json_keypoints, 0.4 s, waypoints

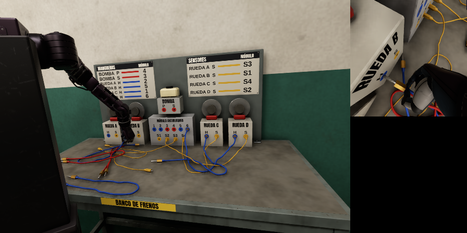R 430 -393 50, 60 32 -73, -52 -54 -66, 1, tips 13 27 91, 16 43 92, 5 38 53, -9 35 47, -18 35 43. Base. Camera -688 -198 423, 88 -41 -22, -44 -90 -7
{"arm": {"points": [357.0, -431.6, 137.7, 435.0, -387.8, 57.1, 424.2, -399.0, 43.2], "thumb": [13.1, 26.9, 90.6], "index": [16.2, 42.7, 91.9], "middle": [5.5, 38.1, 52.7], "ring": [-8.8, 35.1, 47.3], "little": [-18.1, 34.7, 42.8]}, "base": [0.0, 0.0, 0.000]}

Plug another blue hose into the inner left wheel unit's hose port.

{"arm": {"points": [354.8, -431.1, 139.5, 432.9, -387.5, 59.0, 422.6, -398.2, 45.6], "thumb": [16.1, 40.8, 83.7], "index": [18.8, 29.5, 82.1], "middle": [5.5, 37.1, 53.6], "ring": [-8.9, 35.3, 47.2], "little": [-17.7, 34.7, 42.6]}, "base": [0.1, 0.1, 0.000]}
